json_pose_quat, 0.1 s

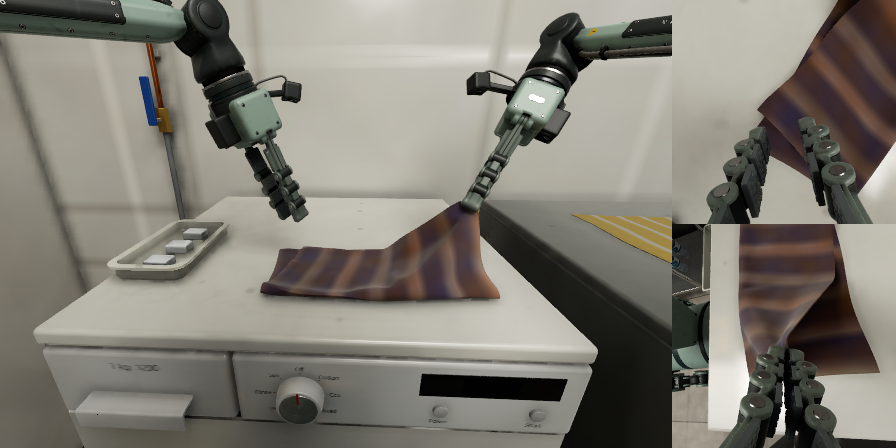R 578 -171 107, -29 50 -82, 86 -24 -45, 2. L 594 96 86, 15 -35 -93, -68 -72 16, 27. Camera 161 4 222, 93 4 -35, 5 -100 0
{"right": {"position": [0.578, -0.171, 0.107], "rotation": [0.301, -0.787, -0.538, -0.021], "gripper": 0.002}, "left": {"position": [0.594, 0.096, 0.086], "rotation": [0.140, 0.917, -0.349, 0.133], "gripper": 0.027}}

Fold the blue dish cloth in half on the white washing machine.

{"right": {"rotation": [0.301, -0.788, -0.537, -0.022], "gripper": 0.000}, "left": {"position": [0.603, 0.089, 0.069], "rotation": [0.100, 0.935, -0.299, 0.160]}}
